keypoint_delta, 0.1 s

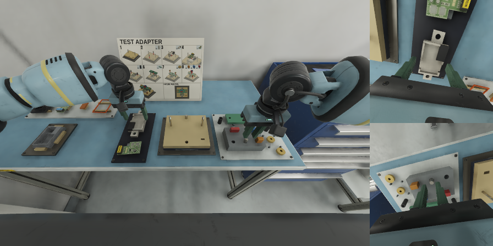R 233 361 251, 0 100 1, -100 0 0, 22. L -211 390 362, 0 100 0, -100 0 0, 75. Base. Head 0 50. Camera 1305, 0 77 64, 100 0 0

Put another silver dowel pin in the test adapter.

R502508500500500499500500499 L499501501501500499501500499 B500500500 E501499
